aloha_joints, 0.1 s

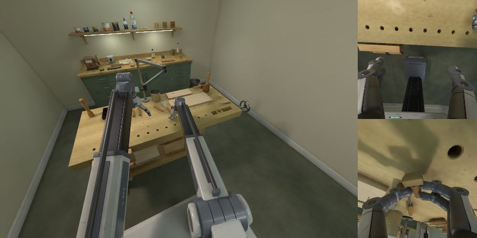R joints 14 86 263 13 -64 -146, 813 -302 30, 41 11 -91, -59 79 -17, 11, tips 0 -17 130, 12 11 131, -12 11 130. L joints -17 109 230 0 -109 107, 639 -11 271, 0 0 -100, 0 -100 0, 126, tips 0 75 145, 12 -74 147, -12 -74 147. Torso joints 715. Camera 38 -33 771, 67 -28 -69, -39 -92 0
[-0.298, 1.902, 0.230, -0.001, -1.903, 1.869, 1.00, 0.000, 0.075, 0.145, 0.012, -0.074, 0.147, -0.012, -0.074, 0.147, 0.236, 1.494, 0.263, 0.230, -1.117, -2.542, 0.09, 0.000, -0.017, 0.130, 0.012, 0.011, 0.131, -0.012, 0.011, 0.130, 0.715]

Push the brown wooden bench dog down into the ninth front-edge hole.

[-0.298, 1.902, 0.230, 0.000, -1.903, 1.868, 1.00, 0.000, 0.075, 0.145, 0.012, -0.074, 0.147, -0.012, -0.074, 0.147, 0.203, 1.520, 0.260, 0.092, -1.150, -2.576, 0.00, 0.000, -0.007, 0.124, 0.012, 0.004, 0.126, -0.012, 0.004, 0.126, 0.715]
